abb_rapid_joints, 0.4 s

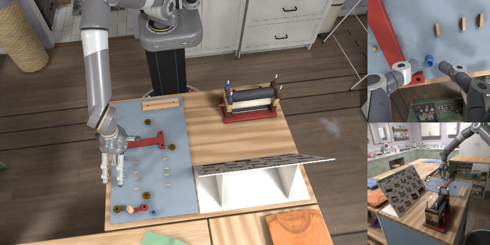R joints 38 47 23 90 -37 56 -7, 623 -231 50, 0 0 -100, 97 -26 0, 32, tips 0 -29 176, 30 124 157, 0 27 178, -30 124 157. Torso joints 805. Base. Camera 1158 -5 1055, -54 4 -84, 13 99 -4
MoveAbsJ [38.3,47.5,22.7,89.6,-37.2,55.7,-6.8], vmax, fine, tool0;
g_MoveTo 32.2;
Set_thumb [0.0,-28.9,175.8];
Set_index [30.3,124.3,157.2];
Set_middle [0.0,26.7,178.0];
Set_ring [-30.3,124.4,157.1];
Set_torso [805.5];
Set_base [0.0,0.0,0.0];

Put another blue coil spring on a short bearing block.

MoveAbsJ [37.9,48.9,22.2,89.4,-37.2,53.9,-6.0], vmax, fine, tool0;
g_MoveTo 31.8;
Set_thumb [0.0,-29.0,175.7];
Set_index [30.3,124.2,157.2];
Set_middle [0.0,26.8,177.9];
Set_ring [-30.3,123.7,157.8];
